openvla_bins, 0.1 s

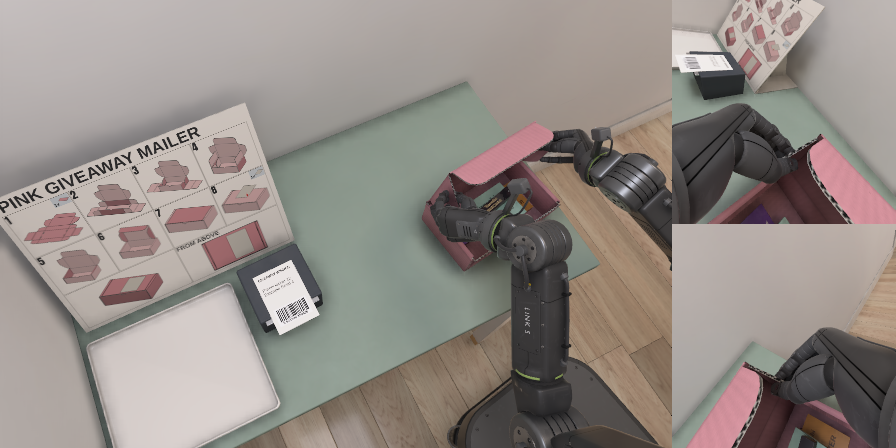R 368 -151 952, -77 -16 62, 59 -53 60, 1, tips 11 33 105, 14 44 104, 1 49 107, -11 48 103, -26 44 93. L 197 -49 904, 2 -52 86, 96 -23 -15, 0, tips 12 -32 104, 17 -43 104, 4 -45 105, -11 -45 103, -23 -41 92. Base. Camera 1738, 0 -41 -91

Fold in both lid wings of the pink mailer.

128 128 128 128 128 128 0 128 128 128 128 129 129 128 128 128 128 128 128 128 128 128 130 128 129 135 130 116 0 128 128 128 128 128 128 128 128 128 128 128 128 128 128 128 128 128 128
